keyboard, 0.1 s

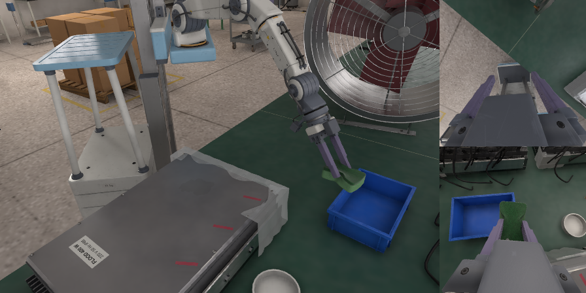R 297 504 669, 38 79 -48, -79 1 -61, 39. L 196 217 1428, 0 100 0, 10 0 -100, 80. Camera 698, -3 53 85, 100 5 0

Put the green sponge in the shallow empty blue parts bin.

R> d20 f1 w3 q1 x2
